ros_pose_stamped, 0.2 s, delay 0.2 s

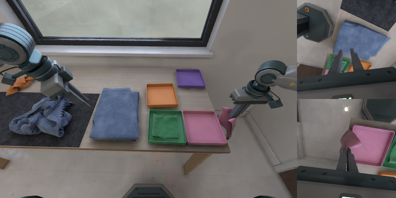R 474 -425 139, 0 -3 -100, 2 100 -3, 4. L 439 250 279, 12 -23 -97, 88 48 0, 28. Base. Head 0 49. Camera 133 -1 657, 66 0 -75, 0 -100 0
right_pose: {position: {x: 0.4743, y: -0.4247, z: 0.1388}, orientation: {x: -0.012, y: -1.000, z: 0.017, w: 0.000}}
right_gripper: {position: 0.0037}
left_pose: {position: {x: 0.4394, y: 0.2499, z: 0.2789}, orientation: {x: 0.507, y: 0.852, z: -0.067, w: 0.113}}
left_gripper: {position: 0.0276}
base: {forward: 0.0000, left: 0.0000, turn_left: 0.000}
head: {pan: 0.000, tilt: 0.851}

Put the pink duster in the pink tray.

right_pose: {position: {x: 0.4760, y: -0.3852, z: 0.1282}, orientation: {x: -0.012, y: -0.998, z: 0.056, w: 0.000}}
right_gripper: {position: 0.0047}
left_pose: {position: {x: 0.4392, y: 0.2501, z: 0.2789}, orientation: {x: 0.507, y: 0.851, z: -0.068, w: 0.113}}
